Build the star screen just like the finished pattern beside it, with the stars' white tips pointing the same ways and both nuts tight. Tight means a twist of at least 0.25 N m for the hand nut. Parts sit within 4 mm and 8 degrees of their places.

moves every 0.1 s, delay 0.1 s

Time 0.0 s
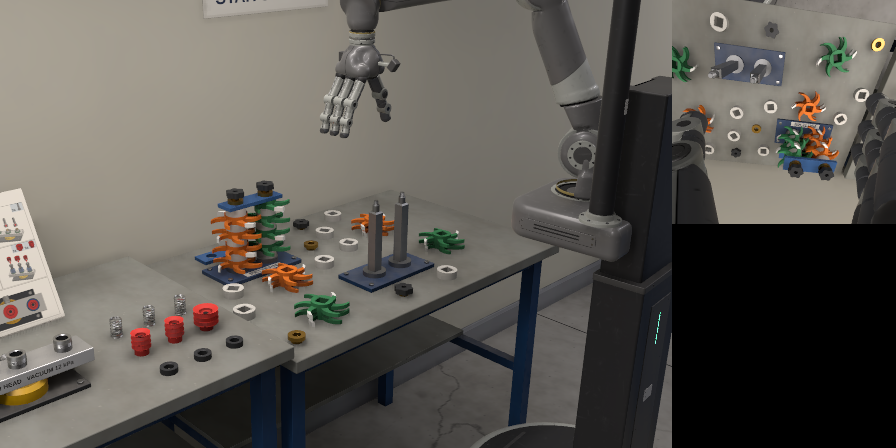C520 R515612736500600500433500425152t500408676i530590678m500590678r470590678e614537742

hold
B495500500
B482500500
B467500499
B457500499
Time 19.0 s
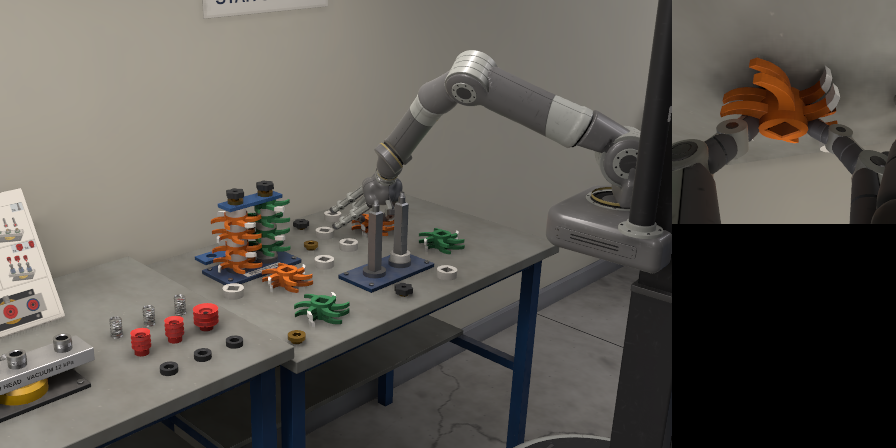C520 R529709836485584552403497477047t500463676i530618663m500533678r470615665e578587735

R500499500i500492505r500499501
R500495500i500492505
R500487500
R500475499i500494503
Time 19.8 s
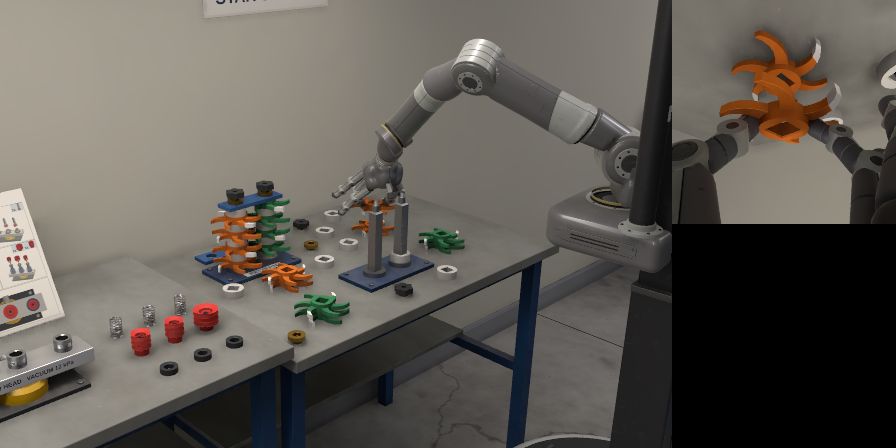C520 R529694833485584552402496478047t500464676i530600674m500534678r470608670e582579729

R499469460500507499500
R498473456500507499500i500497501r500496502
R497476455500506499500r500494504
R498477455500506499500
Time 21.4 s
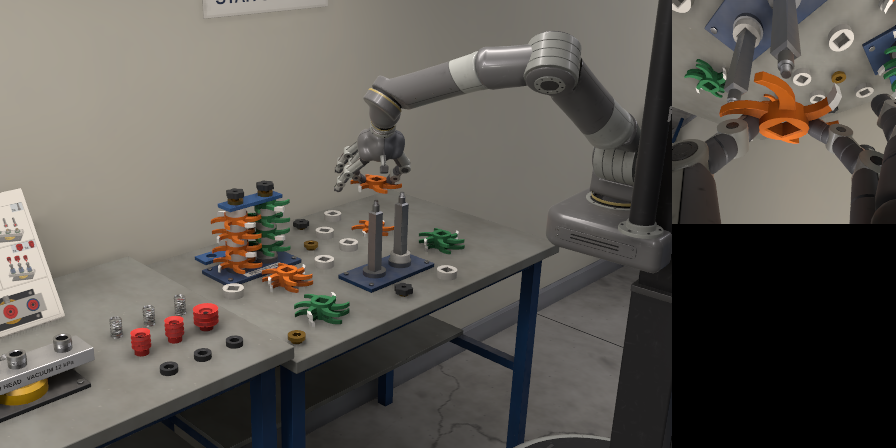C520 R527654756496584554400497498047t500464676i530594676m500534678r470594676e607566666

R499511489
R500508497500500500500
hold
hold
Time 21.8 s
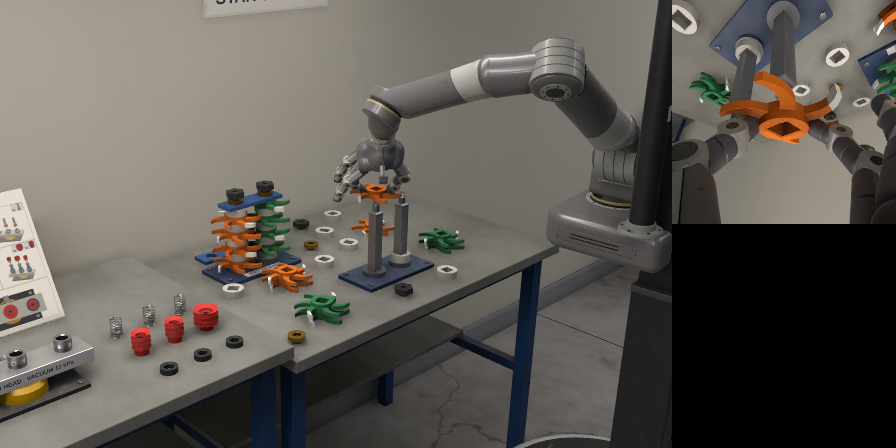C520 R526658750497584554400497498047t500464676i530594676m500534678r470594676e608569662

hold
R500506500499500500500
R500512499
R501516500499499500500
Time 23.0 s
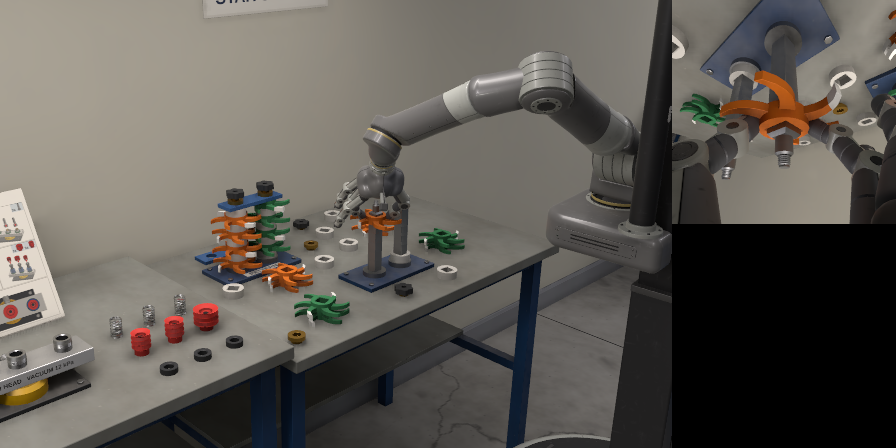C520 R526677749496585553400497498047t500464676i530594676m500534678r470594676e602576662

R500544500500499500500
R500543499
R501539499
R501531500500500501500
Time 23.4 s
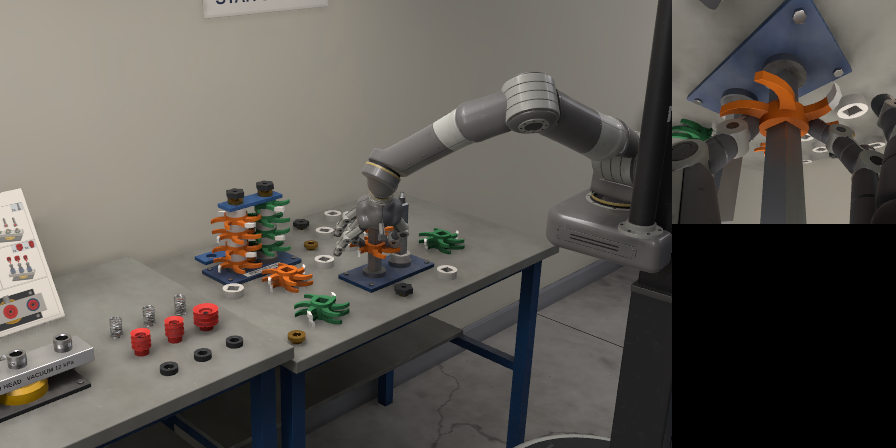C520 R526696749496585553400497498047t500464676i530594676m500534678r470594676e596586661

R500523500
R500514500
R500506500
hold
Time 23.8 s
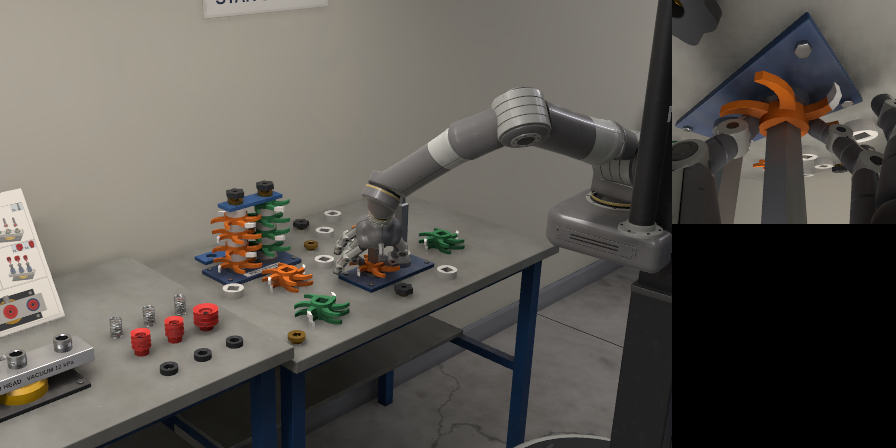C520 R526707749496585553400497498047t500464676i530594676m500534678r470594676e592592661

hold
R500500500
hold
Rt500507498m500489497
R500500500t500502499m500496499
Rt500499500m500501500
Rt500498500m500502500
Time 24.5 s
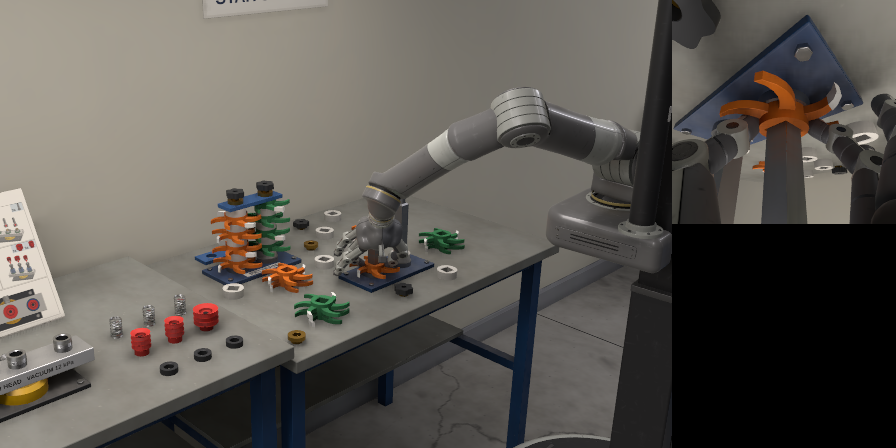C520 R526707749496585553400496498047t500464676i530594676m500534678r470594676e592592661

R500498500t500497500m500503500
R500493500t500496500m500504500
R501487500t500495500i500514493m500505500r500514493e505495497
R501476500i500517491r500517491
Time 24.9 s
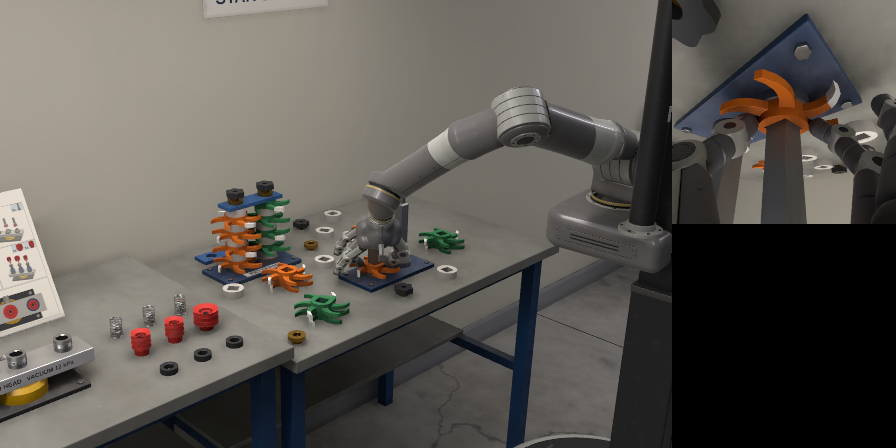C520 R526706749496585553400496498053t500460676i530594676m500537678r470594676e593591661

R500465500t500498500i500521488m500502500r500521488
R499456502i500517488r500515490
R499452504500501499500t500497500i500513490m500503500r500512492
R498451507500502499500i500508493r500509493
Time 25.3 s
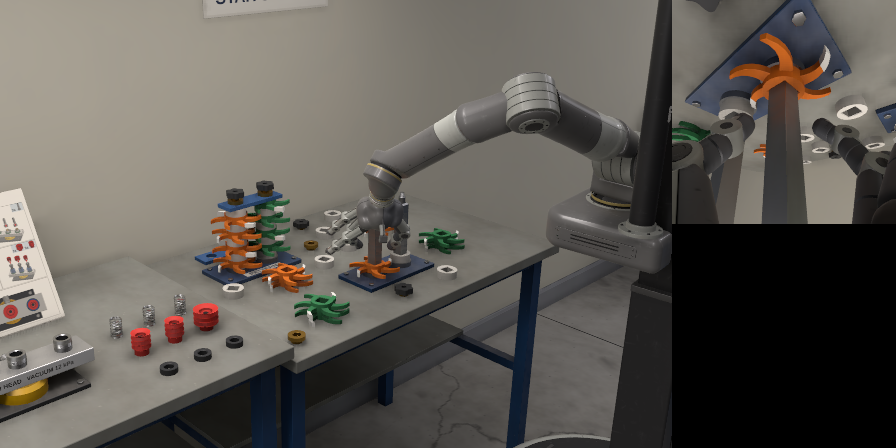C520 R526692750495585553400496497060t500457676i530616664m500540678r470615665e598583661

R496454512501504500500i500505496r500506495e506486506
R492463523501508500500e493497511
R488476534500511499500i500501499r500504496e479507520
R484494543500513499500
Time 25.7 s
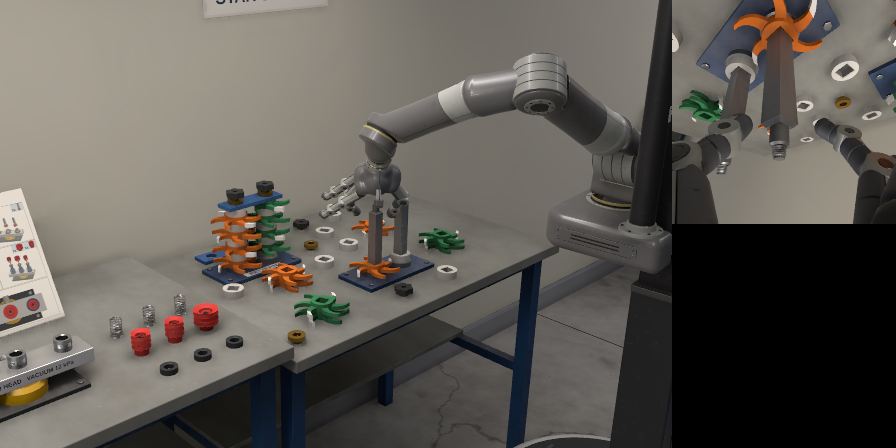C520 R525672755498585553400496504065t500455676i530625657m500543678r470621661e600576665

R484510546501515500500r500505496
R484519544501515500500i500503497
R485523543501515500500
R486526542500514501500r500501499
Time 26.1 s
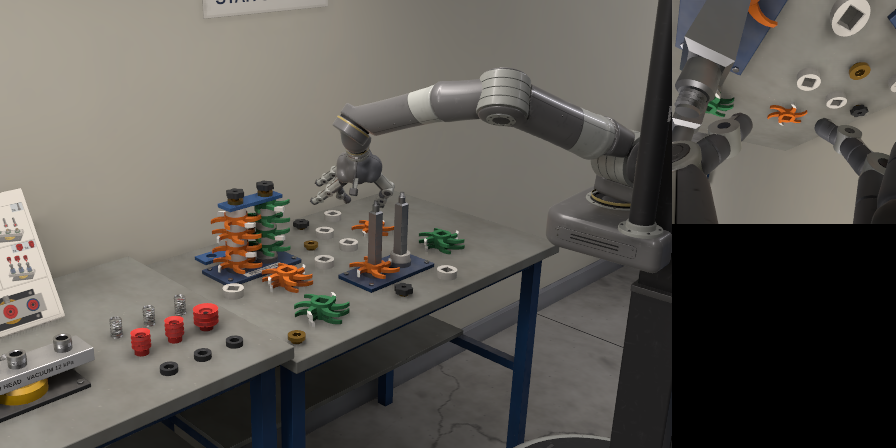C520 R518674774511584553403497525065t500455676i530621660m500543678r470624658e584587679

R487529540500514501500
R487532537500515501500
R487535533501514501500e481545547
R491534526501512501500e486542542
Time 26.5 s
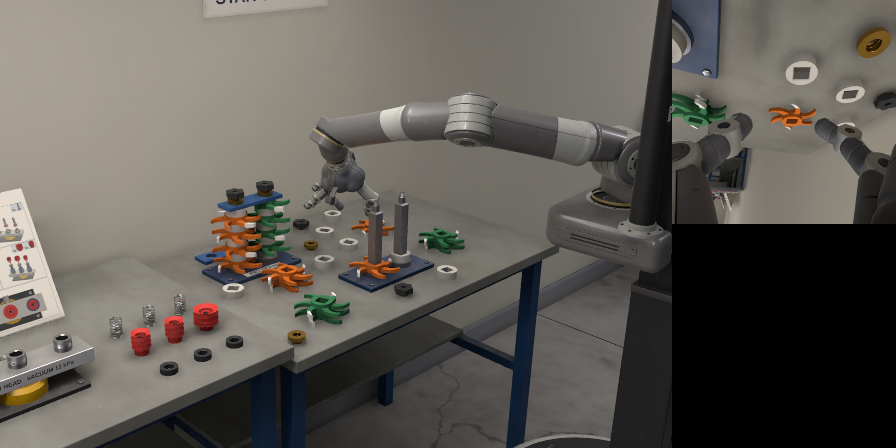C520 R512687791524584549412497547065t500455676i530622659m500543678r470625657e572604699

R494531518500510501500e493534535
R496524510500507501500
R498517505500504501500
R499508501500502501500
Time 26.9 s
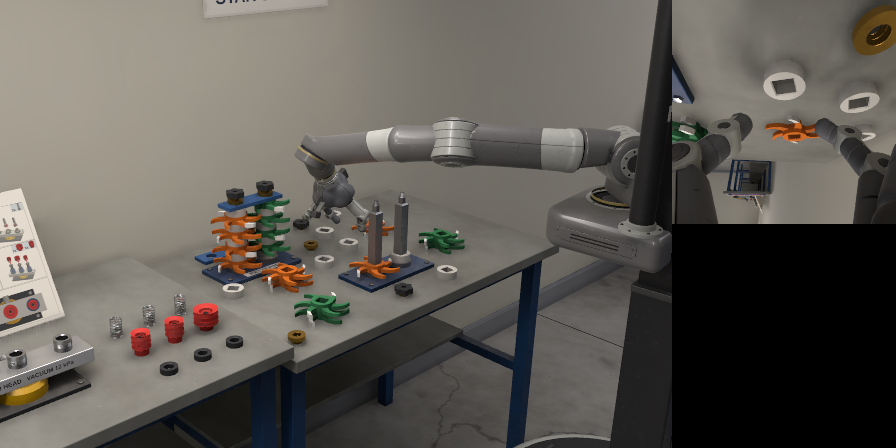C520 R509700800532584545421497561065t500455676i530622659m500543678r470625657e568621716

hold
hold
hold
hold
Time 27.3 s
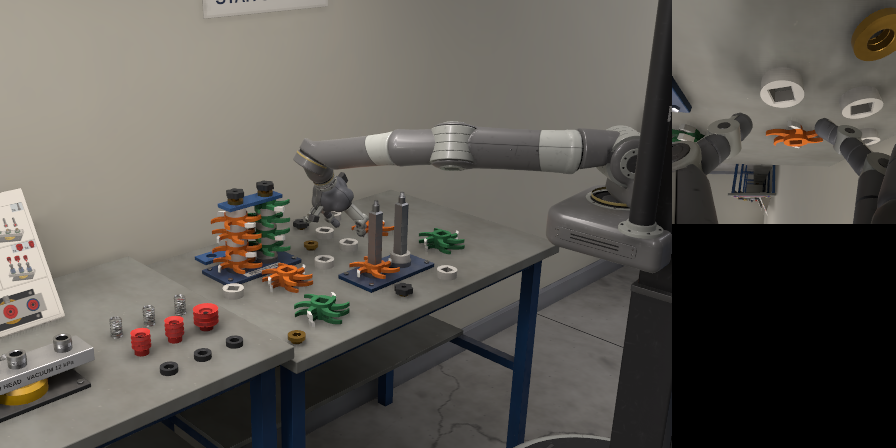C520 R509702800532584544422496563065t500455676i530622659m500543678r470625657e568622717

R500509500
R500518500
R500522500
R500520499t500504500i500502498m500496500
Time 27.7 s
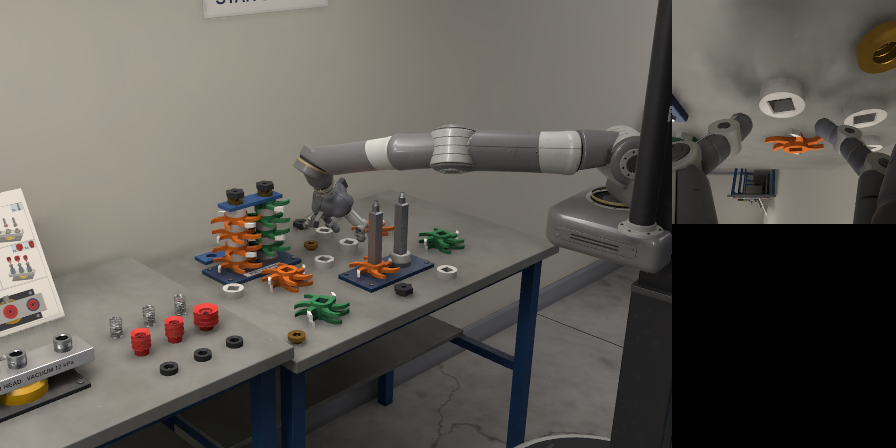C520 R509707800532584544422496563065t500455676i530622659m500543678r470625657e568624718

R500515500t500505500m500495500
R500510500m500495500
R500505500t500505500i500503497m500495500
R499502500t500505500m500495500
